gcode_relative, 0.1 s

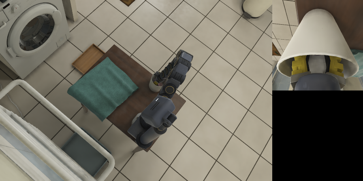R 119 -260 719, 16 0 -99, 0 100 0, 26. Camera 23 353 2083, 11 -33 -94, -77 -62 13

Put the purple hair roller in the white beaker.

G91 G1 X-0.1 Y0.0 Z-0.9 A0.0 B0.0 C0.0 S35.8
